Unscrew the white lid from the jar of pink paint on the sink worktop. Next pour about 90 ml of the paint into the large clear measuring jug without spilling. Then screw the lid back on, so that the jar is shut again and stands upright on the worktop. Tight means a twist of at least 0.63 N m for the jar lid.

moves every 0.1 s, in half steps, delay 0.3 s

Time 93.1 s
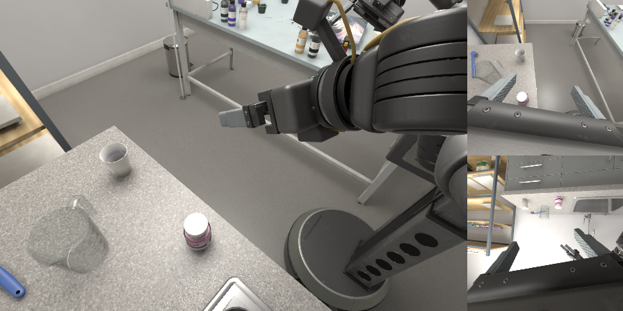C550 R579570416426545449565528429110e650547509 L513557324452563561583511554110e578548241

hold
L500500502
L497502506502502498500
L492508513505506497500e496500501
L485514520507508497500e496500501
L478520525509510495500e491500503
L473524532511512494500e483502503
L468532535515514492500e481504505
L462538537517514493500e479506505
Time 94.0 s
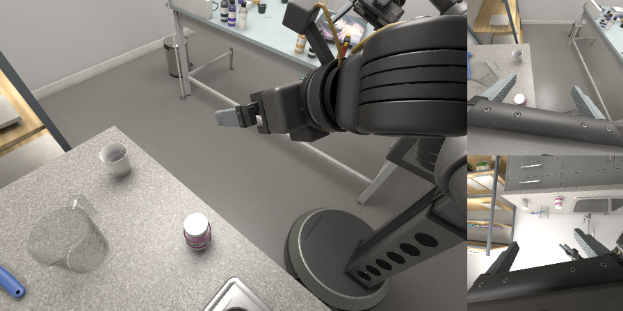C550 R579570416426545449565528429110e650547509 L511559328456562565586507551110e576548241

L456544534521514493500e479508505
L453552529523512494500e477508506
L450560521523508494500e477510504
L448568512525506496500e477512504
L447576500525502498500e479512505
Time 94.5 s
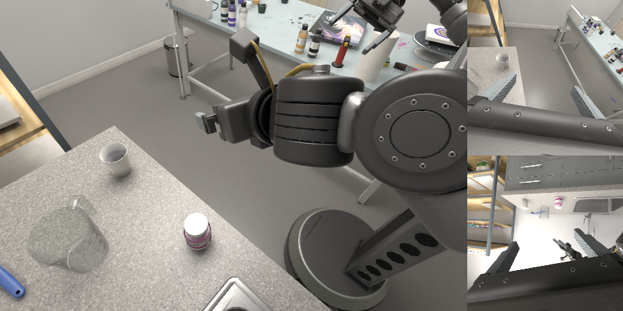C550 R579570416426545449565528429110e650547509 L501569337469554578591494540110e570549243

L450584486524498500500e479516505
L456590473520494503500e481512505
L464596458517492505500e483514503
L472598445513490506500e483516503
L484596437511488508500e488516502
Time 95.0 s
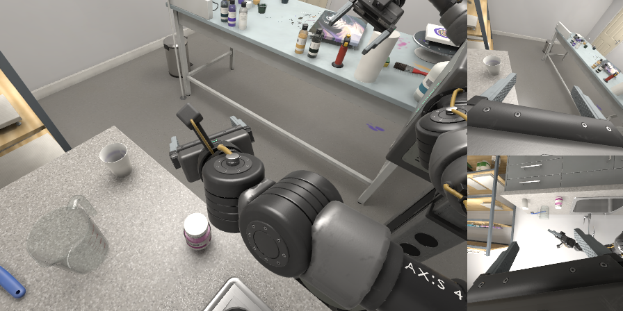C550 R579570416426545449565528429110e650547509 L488588337473538589592483535110e564553245

L496592433506488511500e488516502
L507586428502488510500e490512502
L515576428500490510500e490512502
L524568427498492512500e491510503
L529556434496492512500e494508501
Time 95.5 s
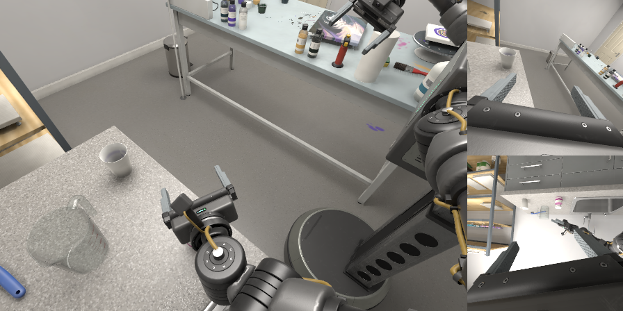C550 R579570416426545449565528429110e650547509 L483613322463527589590486542110e561556245

L532546440494494509500e496504501
L530536448494496509500e496506501
L527528458495498507500e494508501
L521518469497498506500
L516512478497500504500
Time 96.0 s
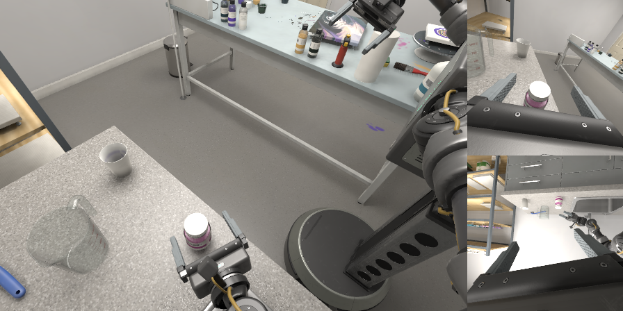C550 R579570416426545449565528429110e650547509 L489628305455526585588495548110e559558246

L510506489
L505502497
hold
hold
R498504502501500496500 L495508507
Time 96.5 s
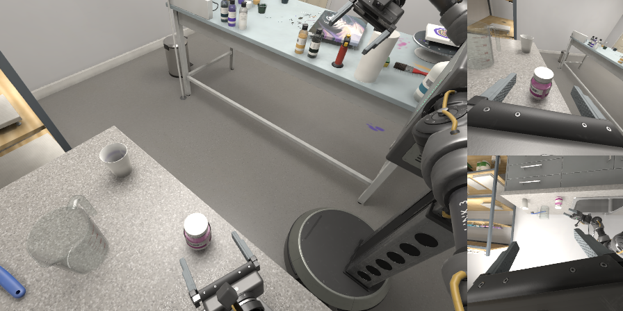C550 R579570416426545449565528429110e650547509 L493632298453526584587500549110e559559246

R493512503501502492494 L492520515500500500493
R485524508503504482500 L483540528
R476534510506506475488 L478558539500500500490
R470544513507510469500 L469570554
R467550515508512465494 L462572563
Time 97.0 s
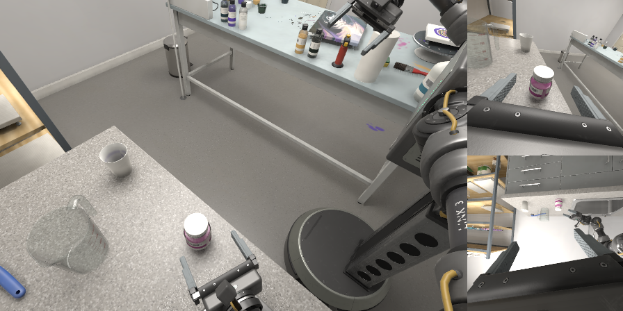C550 R578573417428550451566524429104e649547508 L492636301453526584587500549103e556563247

R467554517510512463500 L464560561
R469552519510512463494 L472544552
R473550520512514463500 L480524537
R475548518512516465500 L486512524500498500460
R473546518513516466500 L493504509500498500460
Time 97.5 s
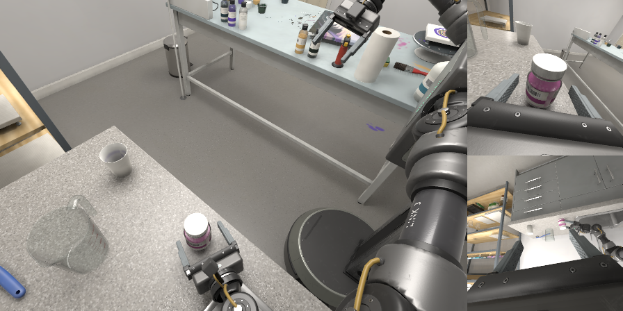C550 R569585421443572461564509424086e639543501 L484652316453526585588500548100e544577254

R471548520513516466500 L497502504500500500460
R471548520513516466500e454476442 L500498500500500500473
R473550520515518468503e460466435
R471548520517518468500e457464424
R471546518517518470500e456470418
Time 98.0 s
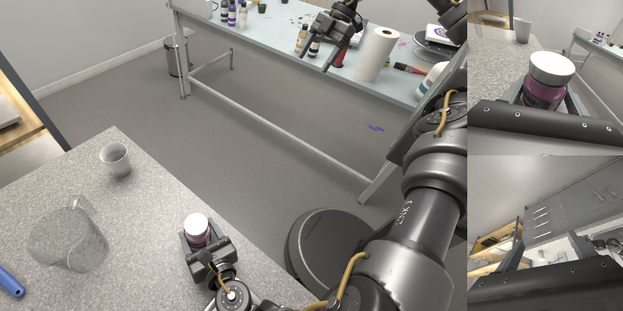C550 R562598426465590475554498416086e627538489 L482653319453526584587500549067e542579256

R471546518517518470495e453474410
R475544518517518472500e455484410
R479536515516516476500e458496417
R484528510513512482500e465500426
R489520506510508487500e476500444
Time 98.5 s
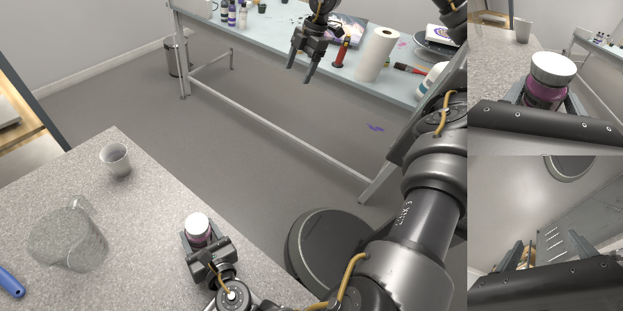C550 R555610431490599492539497408084e615531468 L482653319453526584587500549066e543579255

R493512505507506493500e486498461
R497506504e495498483
hold
hold
hold
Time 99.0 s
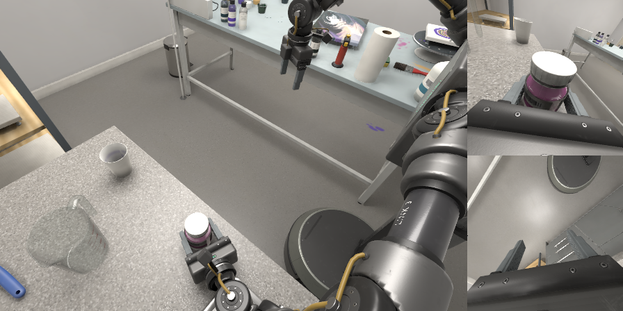C550 R552615432500600500532500405084e609531455 L482653319453526584587500549066e542579256

hold
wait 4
L502488500
L500478500
L500466502
L500460502
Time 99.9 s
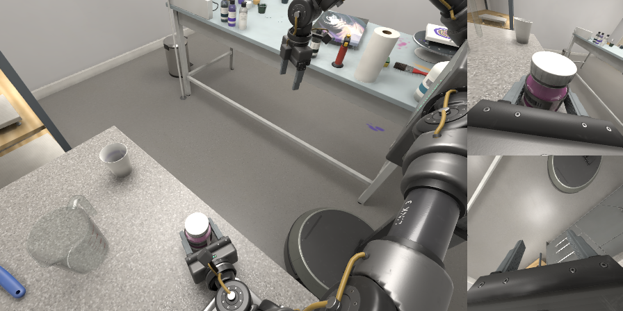C550 R552615432500600500532500405084e609531455 L482653319453526584587500549066e543578255

L500462500
L502472500
hold
hold
hold
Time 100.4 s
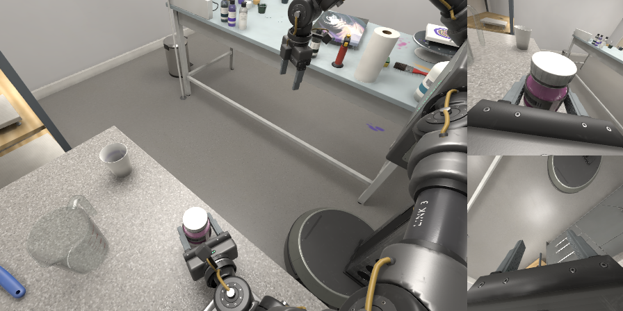C550 R552615432500600500532500405084e609531455 L482645319453526584587500549066e547573252

L500498500
L502498502
R502498500500510500500 L507498509
R502500500500522500500 L515498523500502500500
R500500500500544500500 L525496544500506500500
R500500502500566500500e498504500 L536496566500508500500
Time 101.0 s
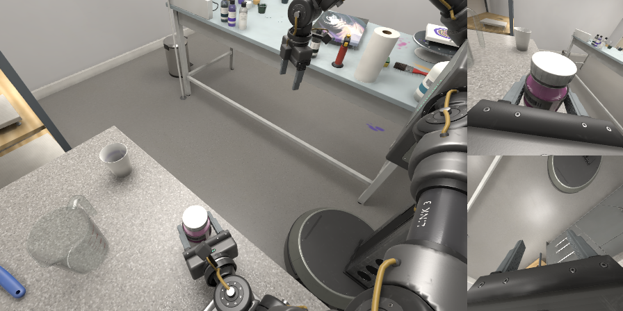C550 R552615432500600500530500405084e609531455 L482644320453526584587500549066e547572252

R500500502500588500500e501496496 L546496582500508500500
R502498500500600500500 L554494594500510500500
R502498498500606500500e500500500 L556494598500512500500
R502500500500608500500e502500500 L557496602500512500500
R502500500500608500500e500498498 L557496602500510500500
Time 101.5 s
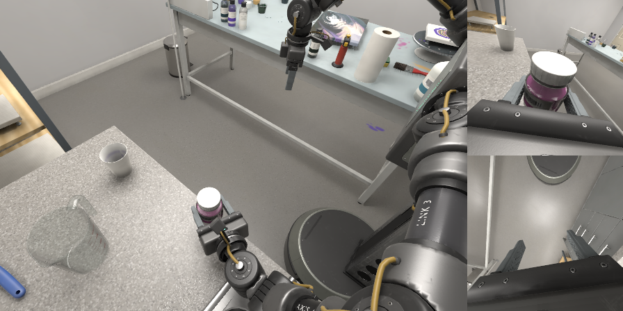C550 R552615432500600500468500405084e609533455 L492644336458526587590500544066e546573253

R502500500500610500500e502498500 L557496602500510500500
R500498502500608500500e500498500 L556496598500512500500
R502500502500610500500e500500500 L557498598500512500500
R500500500500608500500e500500500 L556496596500510500500
R502500500500610500500e500500500 L557494598500510500500
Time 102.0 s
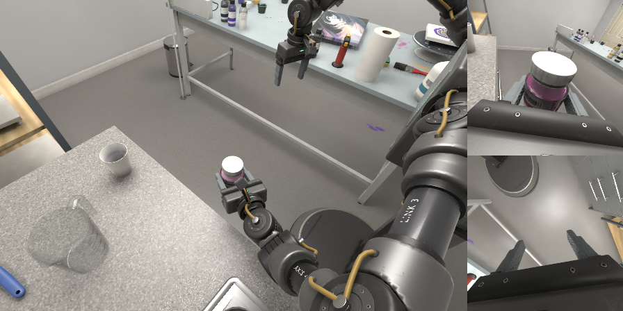C550 R552615432500600500404500473084e609532455 L507643362467526591594500535066e540580258

R500500500500608500500e500500500 L557492598500510500500
R502502500500610500500e500498498 L559494600500512500500
R500500500500610500500e500500498 L559494598500512500500
R502498500500610500500e500500500 L558492596500510500500e458548574
R502498500500610500500e500500500 L558492596500510500500
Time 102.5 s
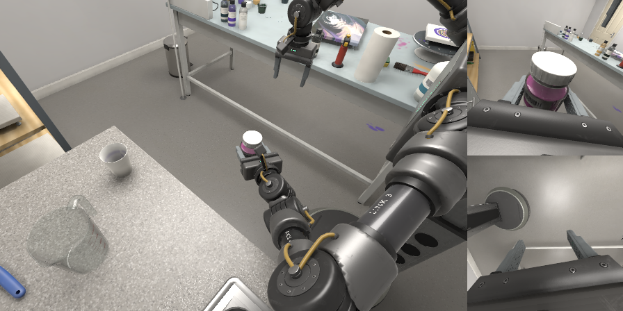C550 R552615432500600500423500564084e609532455 L522642387475526593597500526066e531592270

R502498500500608500500e500502502 L557492600500510500500
R502500502500594500500 L555496600500510500500
R500500500500580500500 L557498600500510500500
R500500500500558500500e498504502 L556500598500510500500
R500500500500534500500e505490497 L552496593500510500500
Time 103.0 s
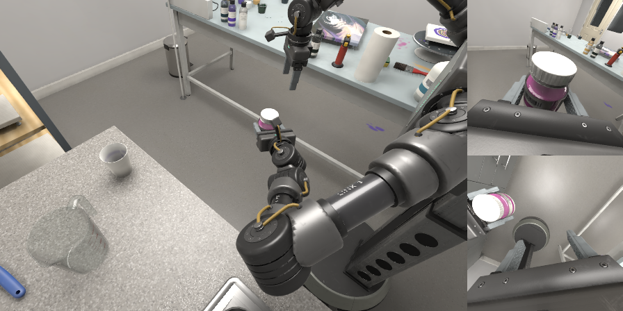C550 R552615432500600500507500600084e609533456 L537641413483526595599500517066e521605292

R502498500500516500500 L544494580500508500500
L537494562500508500500
L526496541
L516496525
R500500498 L506498511
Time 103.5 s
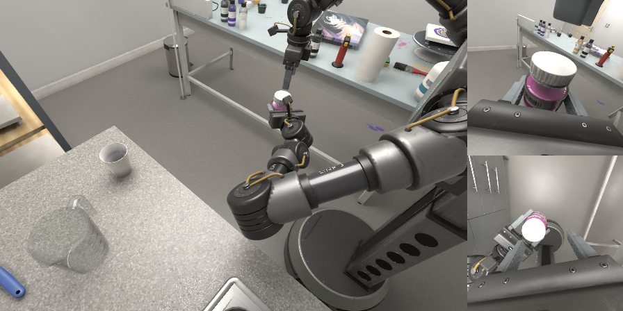C550 R552615433500600500536500593084e609533455 L549641434491526596600500509066e518613315

hold
hold
hold
hold
hold
hold
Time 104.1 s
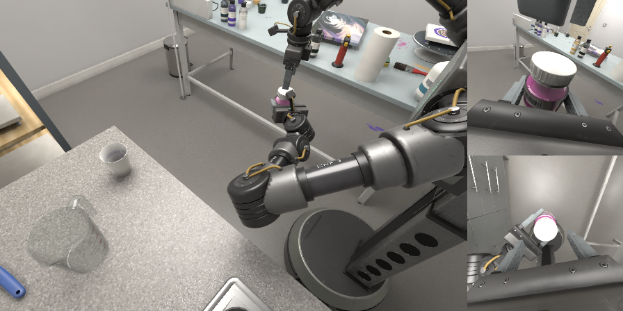C550 R552615432500600500536500593084e609533456 L551640438492526596600500508066e518614319

Le498494502
L500500500
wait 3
R500506500500500500497
R500516500500500500490
R502532500
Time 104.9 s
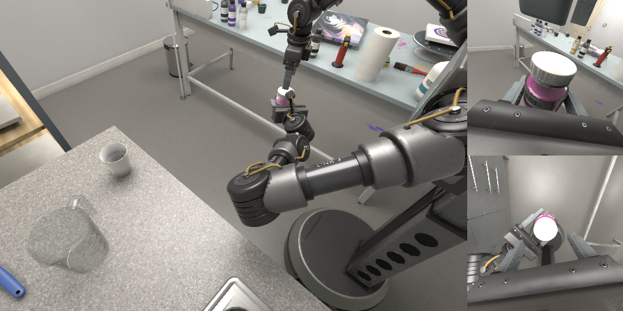C550 R552615432500600500536500593084e609533456 L551641438492526596600500508066e517614320

R502544500
R500548502
R499546504
R500534502
R500520502
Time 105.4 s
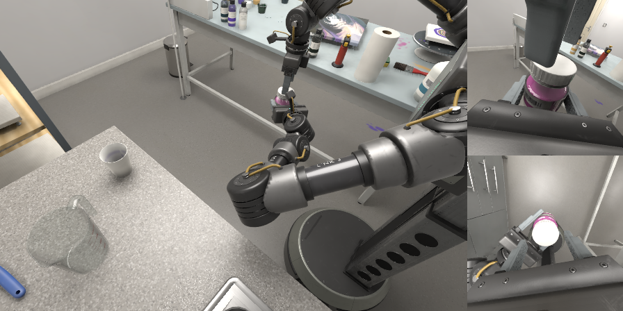C550 R552624433501600500536500593074e607539457 L551641438492526596600500508066e517614320

R500508500
hold
hold
R502498500500500500475
hold
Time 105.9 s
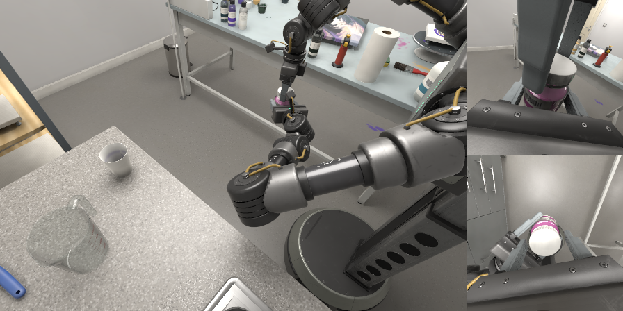C550 R551629433500600500536500593074e606542458 L551641438492526596600500508066e517614320

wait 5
R500500500500500500504
hold
hold
hold
hold
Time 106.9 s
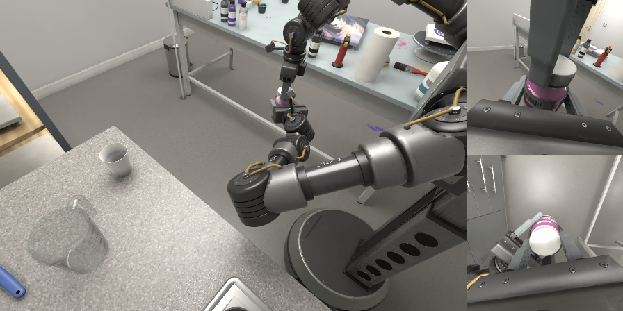C550 R551629433501600500536500593056e606542458 L551641438492526596600500508066e517614320

R502498498500484502500
R502496498500464502500
R504496499500428500500e506476487
R502496500500394500500
R502496500500376500500
R500496500500376500500e507466479
R500496500500382500500
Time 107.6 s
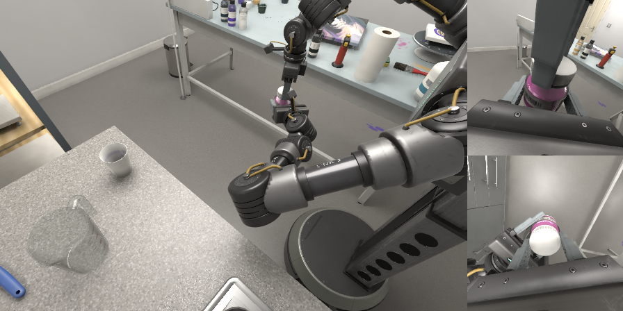C550 R551628433500600500506500600056e607539457 L551640438489526596599501512066e518615320

R502496500500384500500e504480485 L502500498502502500500
R502496500500384500500e503494494 L502500498
R502496500500386500500e500498498
R500496502500384500500e500498498
R500496502500384498500e500498498
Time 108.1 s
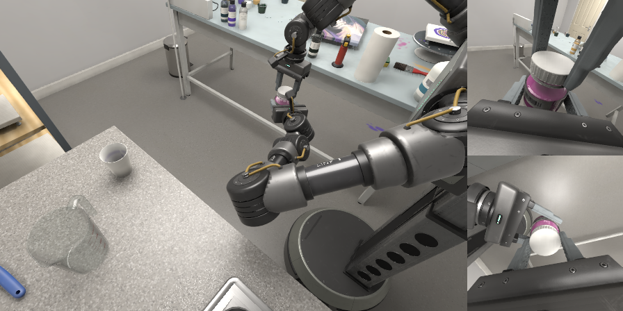C550 R552628433500600500415500553056e608533453 L551640438493526596600500508066e517613320

R500496500502382498500e500500498
R500496500502384500500e499498496
R502498500500384500500e500498498
R502496502500384500500e499498496
R502496502502384500500e499500496
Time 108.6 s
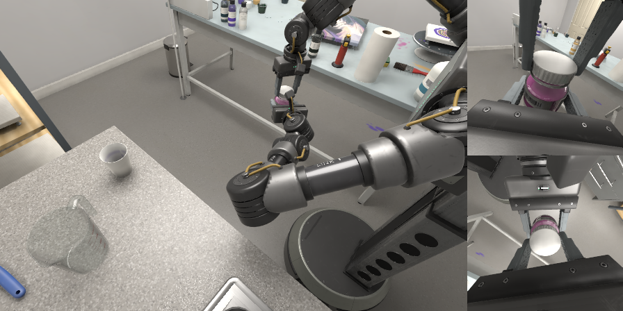C550 R551628433500600500411500454056e608533453 L551640438493525596600499508066e517614319

R500496502502384500500e499498494
R502498500502384500500e499496494
R502496500502384500500e499498496
R500496500502382500500e498500498
R500498502502382500500e499498494
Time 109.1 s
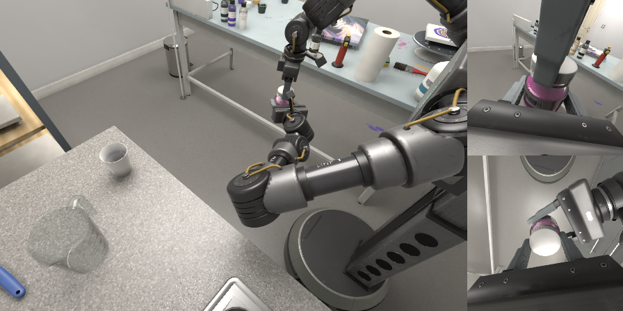C550 R552628433500600499494499400056e608533453 L551640438493525596600500508066e517614319

R500498502502382500500e501496494
R500496502502384500500e501498496
R500496500502384500500e500498498
R500494500500392500500
R500490500500428500500e505490495
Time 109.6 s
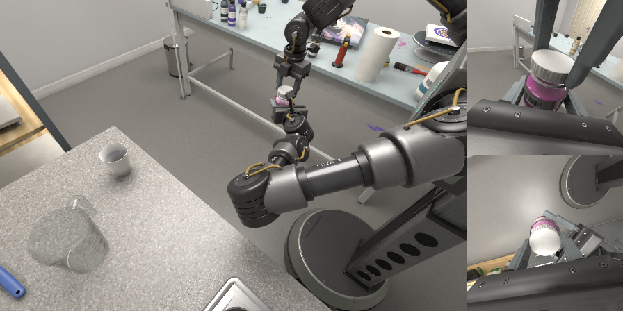C550 R552628433500600500584500445056e608533453 L551640438493525596600500508066e517614319

R500482498
R502472498
R502464498
R502470500
R500482500
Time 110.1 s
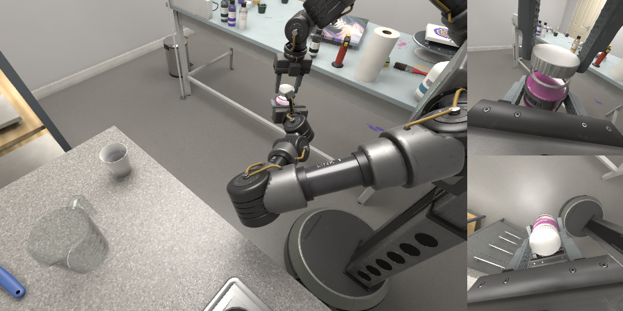C550 R551625433500600500600500504056e609530452 L551641438493526596600500507066e517614319

R500492500500500500500
hold
hold
hold
R502488500 L495496493
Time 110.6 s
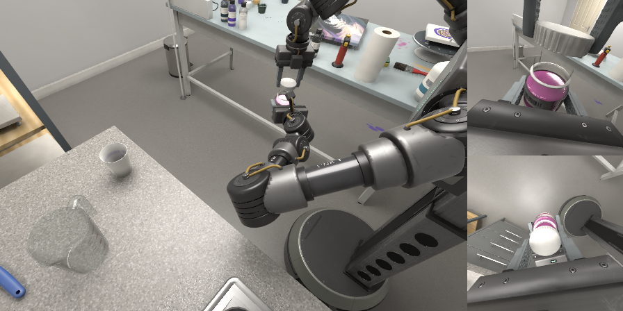C550 R552620433500600500600500504056e610527451 L551641438493526596600500508066e517614319

R502478500 L486494486
R502474500 L470488471500498500500
R502478500 L456482457500496500500
L438476442500492500500
R500494500 L426474432500488500500e503446419
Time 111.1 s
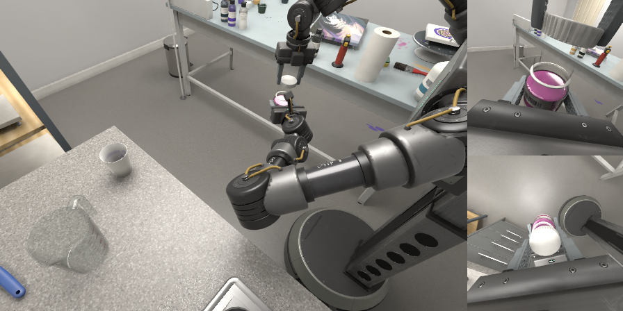C550 R552616433500600500600500504056e611525450 L548640435492526596600500508066e517611315

L417474424500482500500e509446416
L415472424500478500500
L417472422500476500500
L417472420500474500500
L415472420500474500500
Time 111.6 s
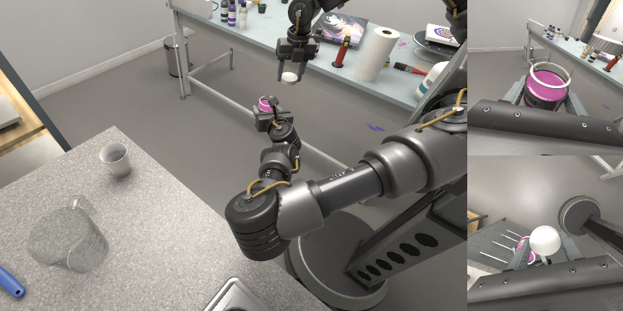C550 R552615433500600500600500504056e612525450 L529633418480526595598500521066e518599295

L415470424500476500500
L415470422500476502500
L415472420500474502500
L416470418500474500500
L416470418500474500500
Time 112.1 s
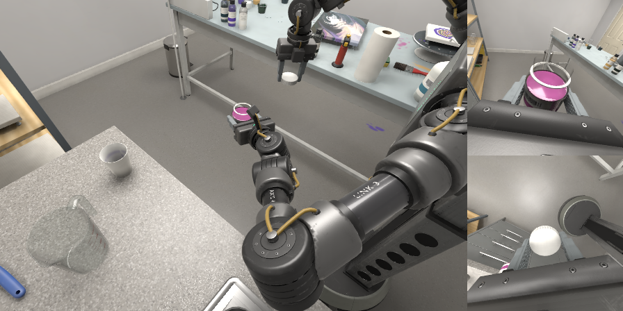C550 R552615433500600500600500504056e612525450 L506626398460526588591500541066e525588276

L415474420500476500500
L415478420500474500500
L417478420500474500500
L418478418500474500500
R502500500 L414476416505476497500
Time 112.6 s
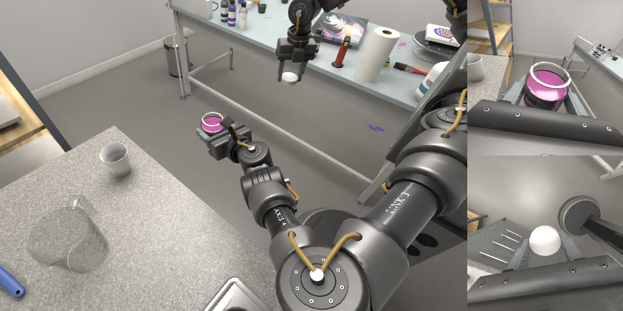C550 R552615433500600500600500504056e612525450 L484620377442526577580500561066e534580264

L414476416509476493500
L421476421516476488500
L426474428523476483500
L428478428525478480500
L431480426527478482500
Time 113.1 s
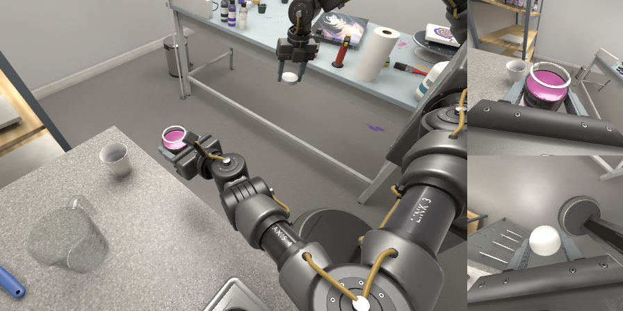C550 R552615433500600500600500504056e612525450 L462614357428525564565492576066e540576258

L429484426529480482500
L425486425531482483500
L421490423531486483500
L421494421533490483500
L426496428531496485500
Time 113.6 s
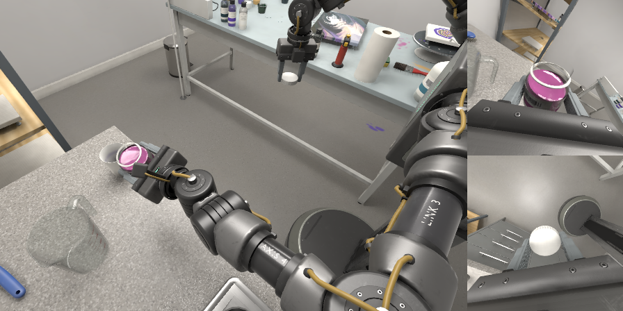C550 R552615433500600500600500504056e612525450 L442610338421524557546462580066e541575257

L433498435526498486500
L444498447520498491500
L458498459511498496500
L472496473504500499500
L484496483
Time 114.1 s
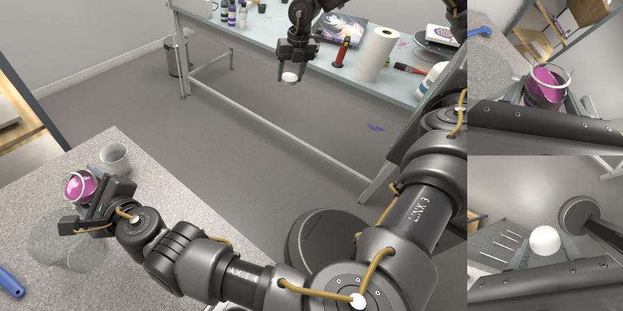C550 R552615433500600500600500504056e612525450 L423609321422521559536437569066e536577261

L493496493
hold
hold
hold
hold
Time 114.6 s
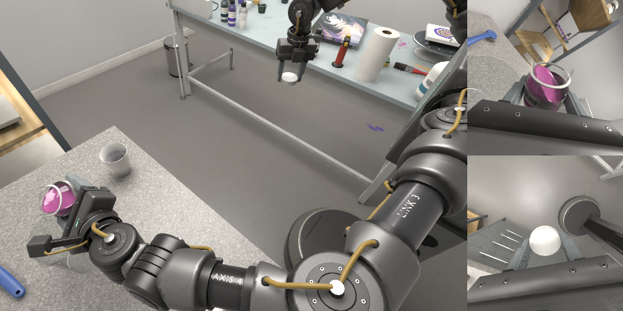C550 R552615433500600500600500504056e612525450 L419609316422520560536436568066e534579263

hold
L504496501
hold
hold
hold
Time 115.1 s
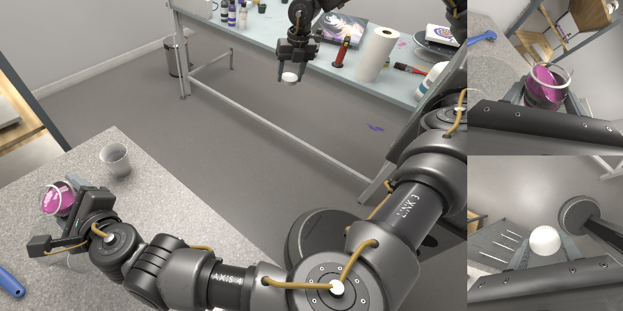C550 R552615433500600500600500504056e612525450 L419609317422520560536436568066e534579263

hold
hold
hold
hold
hold
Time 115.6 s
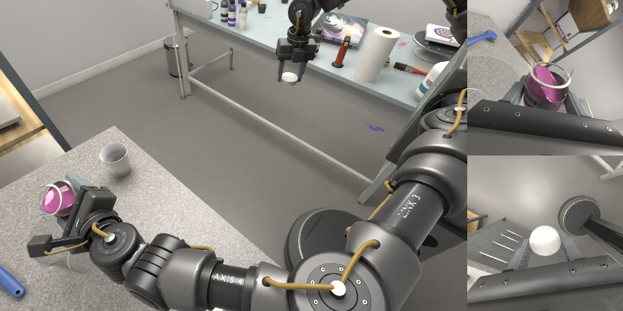C550 R552615433500600500600500504056e612525450 L419609316422520560536436568066e534579263

hold
hold
hold
L499500504513500494500
L497502508524500488500
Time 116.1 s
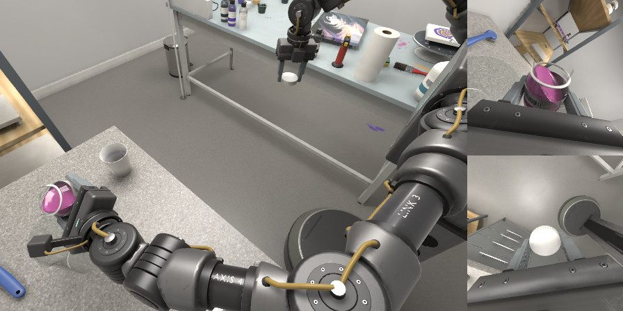C550 R552615433500600500600500504056e612525450 L419609317422520560536436568066e534579263

L496504510531500485500
L501502508530498487500
L503500507528500488500
R504498501 L505496505524500490500
L503494505522500489500
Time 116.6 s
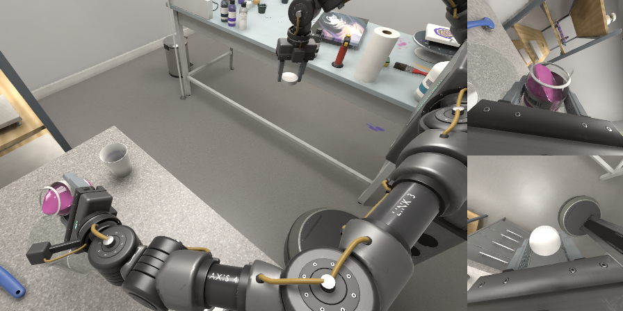C550 R552615433500600500600500504056e612525450 L418610318424516563528421554066e533581265

L503494505522500489500
L503496505522500489500
L504494503522500489500
L502494502522500489500
L502492500522500489500
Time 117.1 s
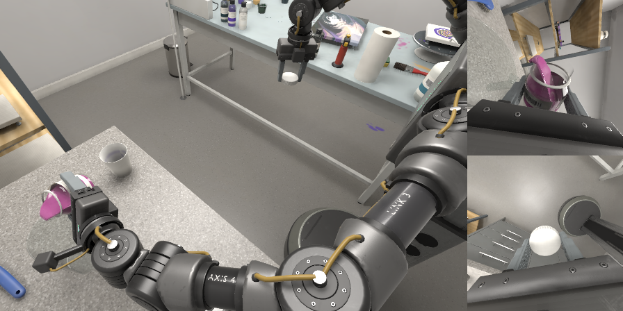C550 R552615433500600500600500504056e612524450 L419610319425511565519409537066e532582266

L500492500522500489500
L500492500522500489500
L500492500524500490500
L500492498522500489500
L500494498513500494500
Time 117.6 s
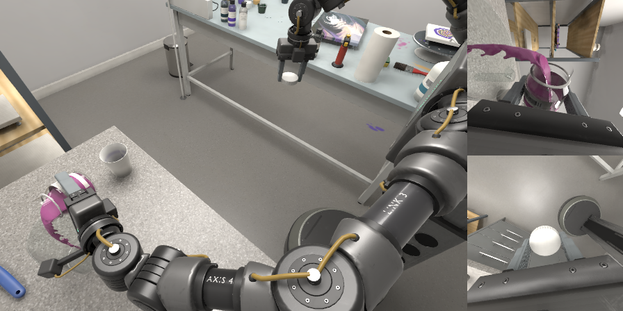C550 R552614433500600500600500504056e612524450 L419608319426505567509402518066e532584267

hold
hold
hold
hold
hold
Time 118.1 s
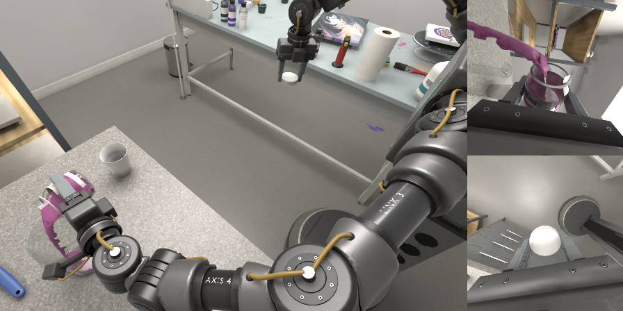C550 R552615433500600500600500504056e612524450 L419607319426502567504400508066e531585267

hold
L502498500498500502500
L502502502487500506500
L501506504474500512500
L501506504467500517500
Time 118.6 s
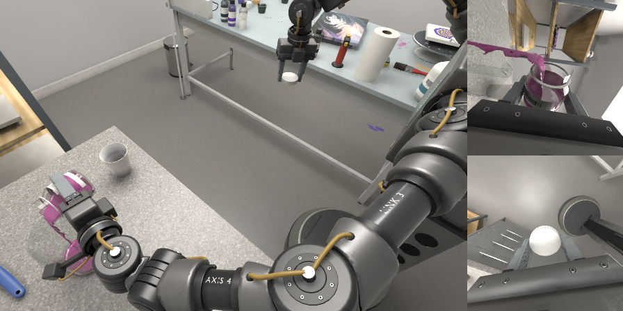C550 R552615433500600500600500504056e612524450 L419607319426502567505400508066e531584267

L502506502465500517500
L502506500465500517500
L501506496465500517500
L499504494465500517500
L499500494465500517500
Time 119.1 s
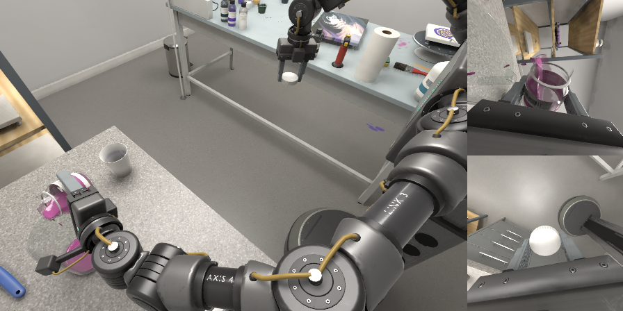C550 R552615433500600500600500504056e612524450 L419609319425510566518408534066e532582266

L497496493465500517500
L497492493465500517500
L497492493465500517500
L497492493465500517500
L497494491465500517500
